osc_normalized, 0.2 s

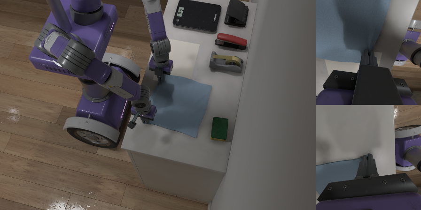R 424 -307 815, 0 0 -100, -100 7 0, 4. L 438 -92 816, 0 -10 -99, -100 6 0, 5. Camera 701 -841 2199, -16 40 -90, 97 26 -6

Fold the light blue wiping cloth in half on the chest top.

[0.000, 0.000, 0.000, 0.000, 0.000, 0.000, 0.87, 0.000, 0.000, 0.000, 0.000, 0.000, 0.000, 0.87]
